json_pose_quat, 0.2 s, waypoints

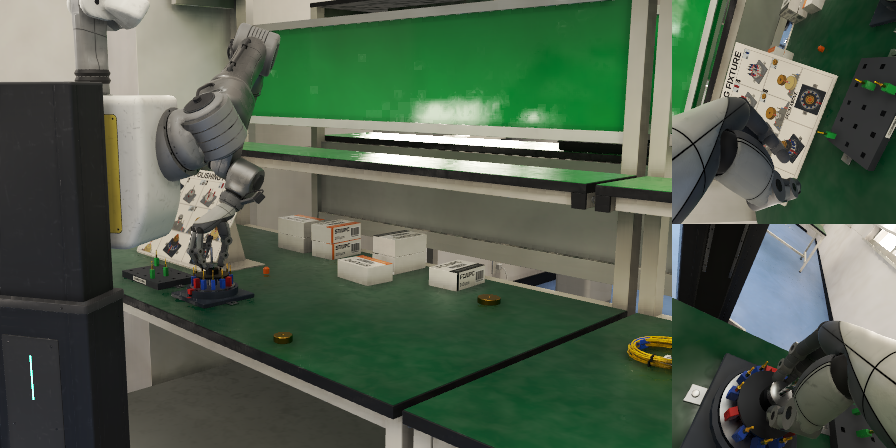R 451 -42 90, -3 -2 -100, -73 69 0, 27, tips 15 28 134, 25 70 135, 7 72 135, -11 44 71. L 558 302 180, 44 26 -86, -64 76 -9, 10, tips 15 -32 134, 17 -70 135, 7 -47 80, -11 -44 71. Base. Camera -1227 -861 515, 94 28 -18, 28 -96 0
{"right": {"position": [0.451, -0.042, 0.090], "rotation": [0.017, 0.396, -0.918, 0.006], "gripper": 0.027, "thumb": [0.015, 0.028, 0.134], "index": [0.025, 0.070, 0.135], "middle": [0.007, 0.072, 0.135], "ring": [-0.011, 0.044, 0.071]}, "left": {"position": [0.558, 0.302, 0.180], "rotation": [0.259, -0.341, 0.902, 0.047], "gripper": 0.010, "thumb": [0.015, -0.032, 0.134], "index": [0.017, -0.070, 0.135], "middle": [0.007, -0.047, 0.080], "ring": [-0.011, -0.044, 0.071]}, "base": [0.000, 0.000, 0.000]}

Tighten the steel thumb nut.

{"right": {"position": [0.451, -0.042, 0.089], "rotation": [0.018, 0.315, -0.949, 0.005], "gripper": 0.023, "thumb": [0.015, 0.032, 0.134], "index": [0.025, 0.070, 0.134], "middle": [0.007, 0.069, 0.135]}, "left": {"position": [0.559, 0.302, 0.180], "thumb": [0.016, -0.032, 0.134], "index": [0.016, -0.070, 0.135]}}
